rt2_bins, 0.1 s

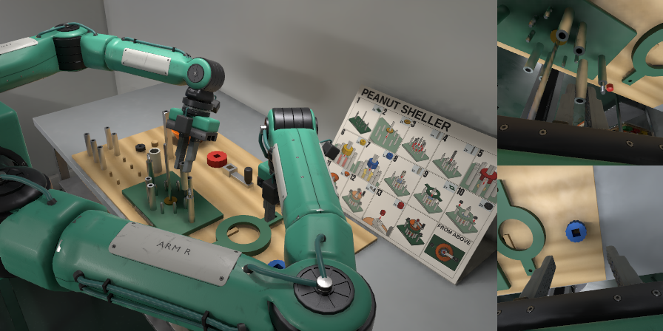R 484 -381 149, 0 0 -100, -17 -98 0, 70. L 496 -82 149, -44 -6 -90, 14 -99 0, 14. Camera -71 -777 723, 63 55 -54, 66 -75 1

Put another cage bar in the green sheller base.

0 128 128 128 128 128 128 93 128 128 126 128 128 128 230
